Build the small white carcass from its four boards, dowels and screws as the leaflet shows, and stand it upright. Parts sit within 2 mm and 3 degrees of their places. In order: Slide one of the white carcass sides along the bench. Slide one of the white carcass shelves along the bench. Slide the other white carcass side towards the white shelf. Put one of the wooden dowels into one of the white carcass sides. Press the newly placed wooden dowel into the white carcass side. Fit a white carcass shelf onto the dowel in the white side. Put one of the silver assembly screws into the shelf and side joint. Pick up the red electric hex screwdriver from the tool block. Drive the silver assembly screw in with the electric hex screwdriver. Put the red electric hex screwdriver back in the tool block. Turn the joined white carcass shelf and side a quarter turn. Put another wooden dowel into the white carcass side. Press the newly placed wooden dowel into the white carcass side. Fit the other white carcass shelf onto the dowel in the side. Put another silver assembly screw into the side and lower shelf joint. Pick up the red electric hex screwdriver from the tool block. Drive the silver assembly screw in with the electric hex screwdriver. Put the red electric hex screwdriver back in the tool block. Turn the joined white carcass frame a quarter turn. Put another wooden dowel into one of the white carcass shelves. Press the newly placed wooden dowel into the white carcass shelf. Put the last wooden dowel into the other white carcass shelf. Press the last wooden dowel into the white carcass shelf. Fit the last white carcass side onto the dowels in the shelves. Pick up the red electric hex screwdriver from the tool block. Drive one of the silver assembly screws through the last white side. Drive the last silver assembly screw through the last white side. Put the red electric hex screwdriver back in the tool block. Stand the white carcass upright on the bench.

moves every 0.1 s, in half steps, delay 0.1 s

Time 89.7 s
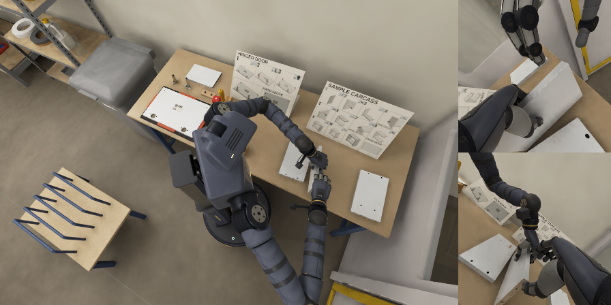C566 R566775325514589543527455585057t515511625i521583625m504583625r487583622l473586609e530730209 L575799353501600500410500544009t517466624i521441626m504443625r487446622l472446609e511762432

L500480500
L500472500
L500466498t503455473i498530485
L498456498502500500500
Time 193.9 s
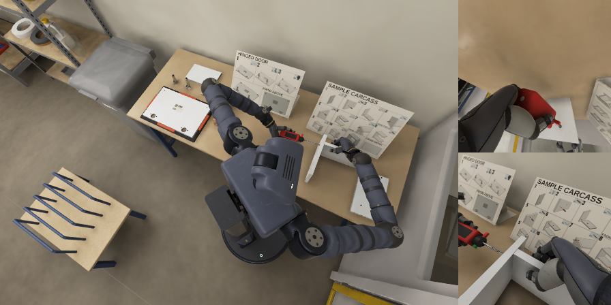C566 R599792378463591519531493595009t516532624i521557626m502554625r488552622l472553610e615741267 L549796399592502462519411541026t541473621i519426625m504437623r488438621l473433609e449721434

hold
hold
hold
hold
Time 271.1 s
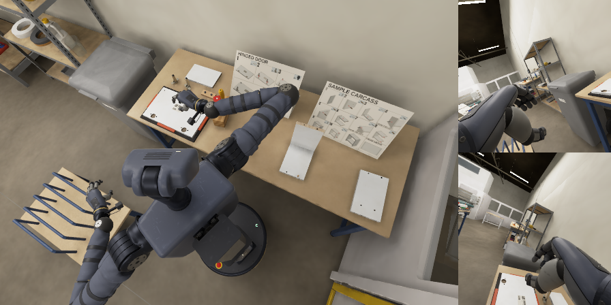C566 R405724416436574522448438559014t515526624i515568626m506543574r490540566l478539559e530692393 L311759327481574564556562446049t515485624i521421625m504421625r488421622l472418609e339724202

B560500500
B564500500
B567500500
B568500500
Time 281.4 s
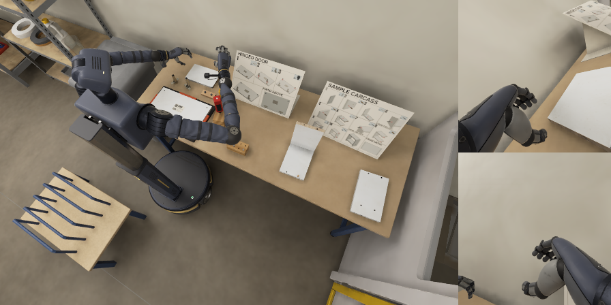C566 R449748513462550577532429562057t515511624i521583625m504583625r487583622l472585609e471743382 L388802567547587516421549465057t515489624i521417625m503417625r488417622l472414609e284739516

R499574549473494474500 L538510525503510507500
R503580554473496474500 L512504509
R503584554473500476500
R504586554475504476500e484452593 L496500499500500500500
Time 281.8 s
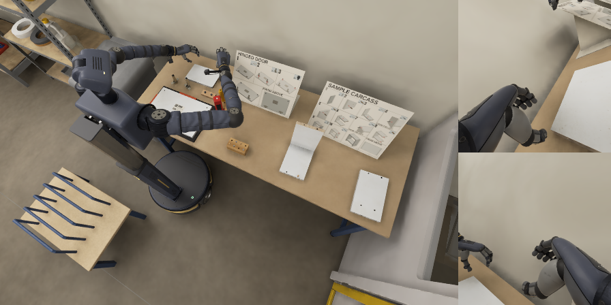C566 R449765524470571563515438577057t515511624i521583625m504583625r487583622l472585609e474730398 L398805572543589513415545473057t515489624i521417625m503417625r488417622l472414609e302735518

R506588555478508477500e474460599 L498500500e496506499
R507590553482512478500
R507590553484518478500
R503588552486524479500
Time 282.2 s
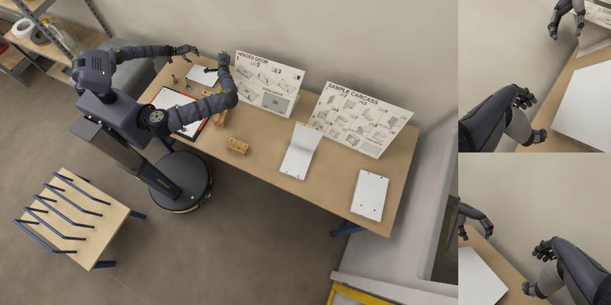C566 R450785535486585551510450586057t515511624i521583625m504583625r487583622l472585609e468723419 L397805572543589513415545473057t515489624i521417625m503417625r488417622l472414609e301736517

R500576545490524479500
R499564534494522482500
R498540520496516489500
R497516505
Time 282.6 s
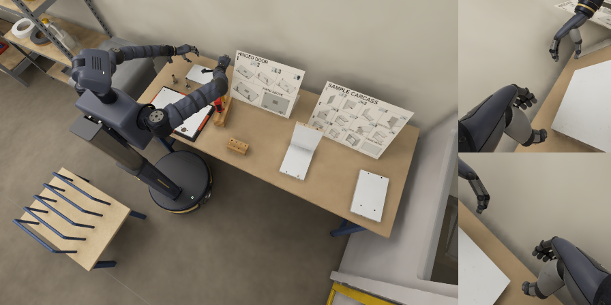C566 R452802545507589545517454587057t515511624i521583625m504583625r487583622l472585609e456725438 L397805572543589513415545473057t515489624i521417625m503417625r488417622l472414609e301736517

R498504498
hold
hold
hold
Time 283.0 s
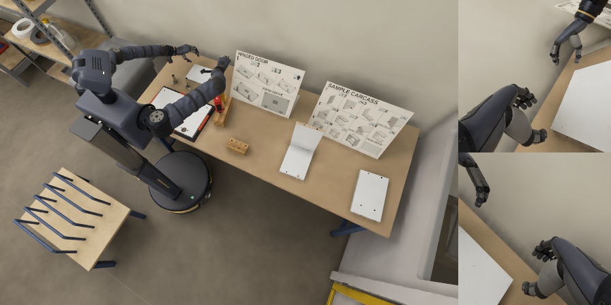C566 R452804546510589544519455587057t515511624i521583625m504583625r487583622l472585609e454726440 L397805572543589513415545473057t515489624i521417625m503417625r488417622l472414609e301736517

hold
R500502498
hold
hold
hold
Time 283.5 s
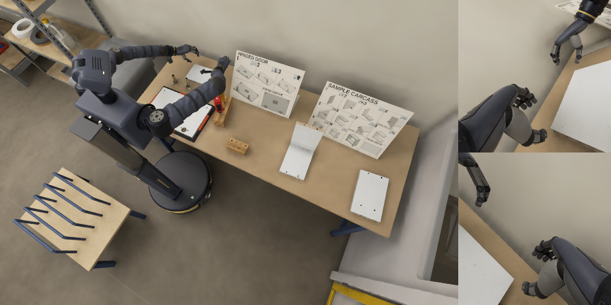C566 R452805546510589544519455587057t515511624i521583625m504583625r487583622l472585609e454726440 L397805572543589513415545473057t515489624i521417625m503417625r488417622l472414609e301736517

R498510502 L502510498
R495520503 L503520497
R493522503 L505524495
R498520502 L505520497
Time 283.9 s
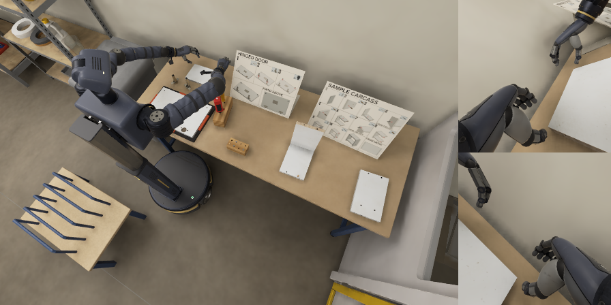C566 R451807546510589544519455587057t515511624i521583625m504583625r487583622l472585609e453728440 L397807572543589513415545473057t515489624i521417625m503417625r488417622l472414609e302738517

R498516502 L503516497
R498514500 L500514498
R498510500 L500512498
R498508502 L502510500
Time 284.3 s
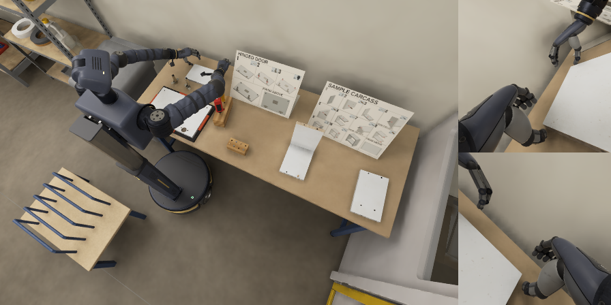C566 R451811547510589544519455587057t515511624i521583625m504583625r487583622l472585609e452732441 L398811571543589513415545473057t515489624i521417625m503417625r488417622l472414609e304741516

R493506503 L507506497
R489502504 L510502494
R486500507 L512498492
R486500509 L512498492
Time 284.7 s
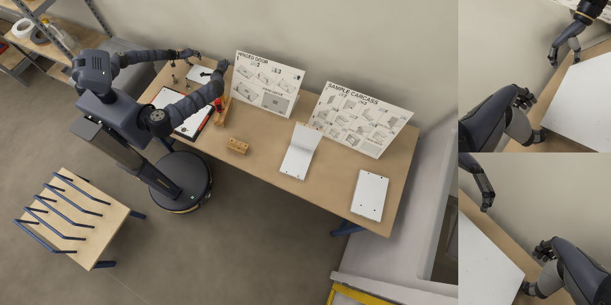C566 R449812547510589544519455587057t515511624i521583625m504583625r487583622l472585609e451733441 L400812570543589513415545473057t515489624i521417625m503417625r488417622l472414609e305742515

R486500507 L514500493
R482500508 L514500491
Rt504501500 L512500492500500500500t503497500
Rt507502501 Lt505495500
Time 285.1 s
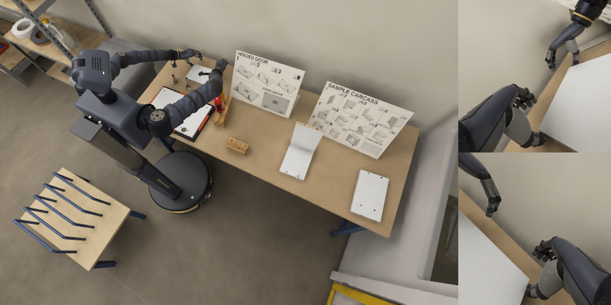C566 R447812549511589544519455587059t509509624i521583625m504583625r487583622l472585609e449733443 L402812570543589514415545473061t510494624i521417625m503417625r488417622l472414609e306742515

Rt509503501 Lt507493500
Rt510503501 Lt508492501
Rt512504501 Lt508491501
Rt513504501 Lt509490501
Rt513505501 Lt509490501
R489498502t514505500 L508498493t510489500
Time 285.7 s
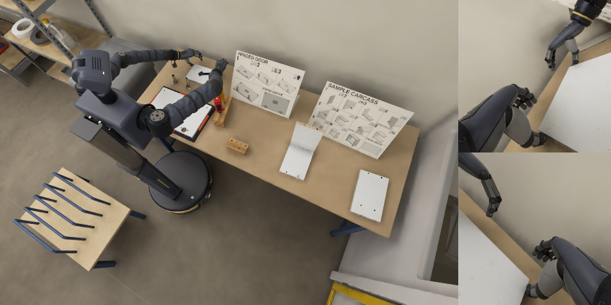C566 R447812549511589544519455587059t510509624i521583625m504583625r487583622l472585609e449733443 L401812570542589514415545473061t512493624i521417625m503417625r488417622l472414609e307742515

R489494502t514505500 L508492493t510489500
R489484502t515506500 L508484492t510488500
R488474499 L506474489t511487500
R485466495t515507500e514482491 L503466484
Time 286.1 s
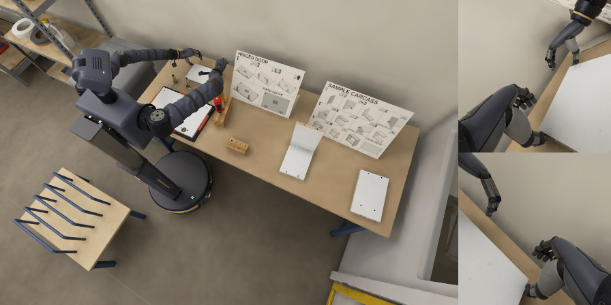C566 R447810548511589544519455587059t512509624i521583625m504583625r487583622l472585609e450732442 L401810570542589514415545473061t512493624i521417625m503417625r488417622l472414609e306741516

R483460492 L502460482t511486500
R484454488t515508500 L501454478t512486499
R482450482t515508499 L498450471t512485499
R477448474 L493448466
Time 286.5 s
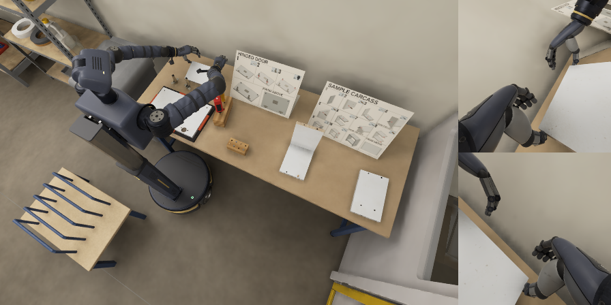C566 R446801546511589544518455587058t514510624i521583625m504583625r487583622l472585609e454726440 L399802567542589515415545473059t514491624i521417625m503417625r488417622l472414609e300734518

R474448470e524464477 L490448461t512486499
R473452465t514507500e525470471 L489452455t511486499
R470456461t514506500e522468472 L486458450
R468462458 L485462448
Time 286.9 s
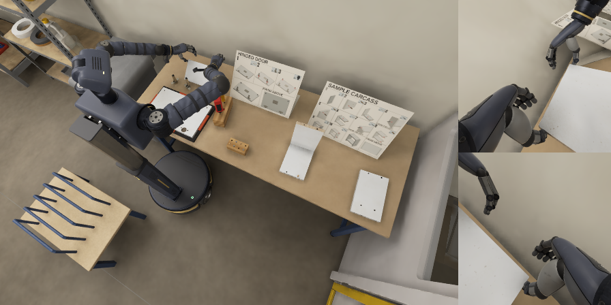C566 R443791538511589544519455587056t515512624i521583625m504583625r487583622l472585609e460718434 L395792560542589515415545474057t515490624i521417625m503417625r488417622l472414609e290726520

R465470455 L483470445
R464476457e513478478 L483476447
R466480460t513505499e510480482 L484480449
R467486462t513504500e510488482 L488486452
